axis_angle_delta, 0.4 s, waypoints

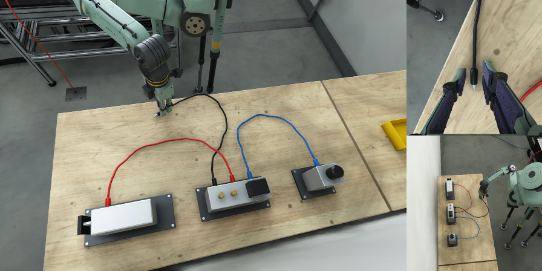R 509 -165 35, -1 0 -100, 88 48 -1, 27. Camera 928 -151 675, -40 15 -90, 20 98 7

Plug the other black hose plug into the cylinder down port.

position: 0.0 0.0 -1.7; rotation: -0.31 -0.44 -0.84 0.4
